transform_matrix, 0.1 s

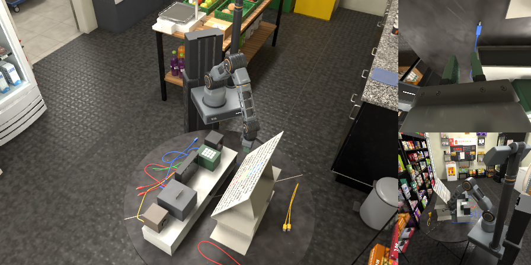R 475 45 143, -6 5 -100, 72 -69 -7, 26. Base. Camera 1545 -642 1535, -66 24 -72, 33 94 1
matrix: 0.691 0.721 -0.059 0.475 0.723 -0.689 0.046 0.045 -0.007 -0.075 -0.997 0.143; gripper: 0.026
base: 0.000 0.000 0.000

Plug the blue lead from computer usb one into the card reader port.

matrix: 0.758 0.652 -0.021 0.492 0.652 -0.758 -0.037 0.046 -0.040 0.014 -0.999 0.122
base: 0.000 0.000 -0.001
